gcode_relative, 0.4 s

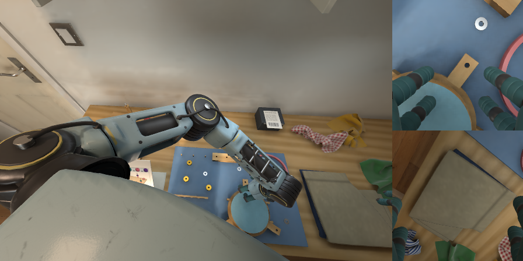R 378 -440 282, 0 0 -100, 50 87 1, 112, tips 19 -66 131, 19 66 131, -19 66 131, -19 -66 131. L 337 -95 73, 17 19 -97, 87 -49 6, 51, tips 19 35 131, 19 -32 131, -19 -32 131, -19 32 131. Base. Head 29 57. Camera 114 30 711, 47 26 -84, 48 -88 0

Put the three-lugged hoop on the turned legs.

T2 G91 G1 X7.7 Y4.3 Z-3.4 A2.4 B0.1 C-15.6 S42.1
T2 M100 (thumb) 0.0 -5.0 0.4
T2 M100 (index) 0.0 2.8 0.6
T2 M100 (middle) 0.0 2.8 0.6
T2 M100 (ring) 0.0 -2.5 0.4
